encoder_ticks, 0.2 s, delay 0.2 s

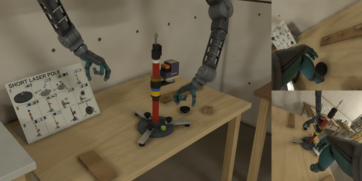R joints -26 96 -76 122 -100 -34 129, 29 -355 293, 0 0 -100, 62 78 0, 57, tips 15 11 124, 24 82 125, 7 83 125, -10 40 66. L joints 24 22 -94 62 83 -52 -119, 161 107 55, 0 0 -100, 89 45 0, 68, tips 15 -5 124, 24 -89 125, 7 -89 125, -10 -40 66. Torso joints 635. Base. Camera 1109 -988 805, -71 56 -42, 63 78 -2
1748,3142,1186,3438,906,1664,3515,57,15,11,124,24,82,125,7,83,125,-10,40,66,2317,2300,980,2757,2987,1458,695,68,15,-5,124,24,-89,125,7,-89,125,-10,-40,66,635,0,0,2048

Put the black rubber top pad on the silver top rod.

1748,3142,1185,3438,906,1664,3515,57,14,10,124,23,83,125,7,83,125,-10,40,66,2296,2242,997,2645,3010,1465,628,68,15,-5,124,24,-88,125,7,-89,125,-10,-40,66,635,0,0,2048
